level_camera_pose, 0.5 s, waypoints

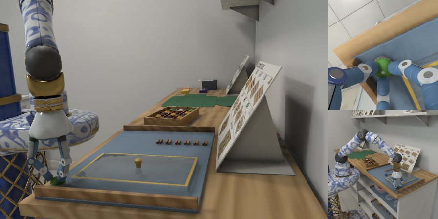R -257 263 630, 1 100 0, 94 0 35, 17, tips 0 -17 147, 14 8 146, -14 8 147. Base. Camera 307, -1 19 98, 100 4 0
R436566408501600500594500535017t500500500i500500500m500500500 B500500500

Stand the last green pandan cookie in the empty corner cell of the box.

R436567407501600500594500535041t500488500i510506500m489507500
